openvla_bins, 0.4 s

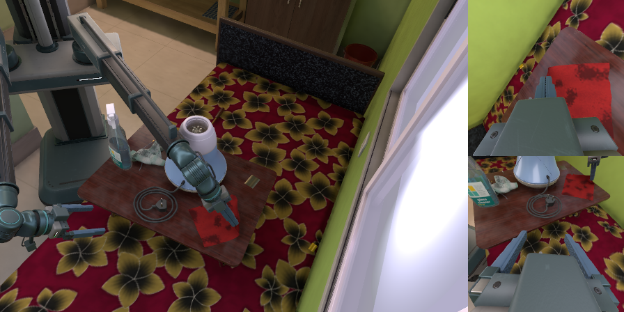R -412 187 1014, 57 9 82, 58 66 -48, 80. L -1 213 1112, 45 70 55, -85 52 4, 0. Camera 1245, 10 -65 -75

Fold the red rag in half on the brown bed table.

128 128 128 128 128 128 255 134 127 128 155 165 152 0
